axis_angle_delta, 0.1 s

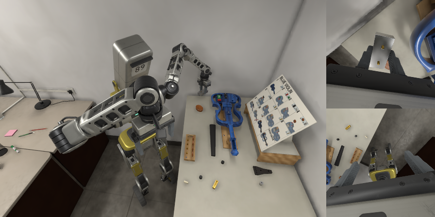R 397 -73 495, 0 0 -100, 0 -100 0, 110. L -81 649 105, -1 0 -100, 100 -3 -1, 38. Base. Camera 704 -205 931, -65 37 -66, 56 83 -9

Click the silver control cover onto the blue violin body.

right position: 0.0 0.0 0.0
left position: 3.8 1.0 3.5; rotation: -0.01 -0.02 1.00 12.0; gripper: 2.8
base: 0.0 0.0 0.0
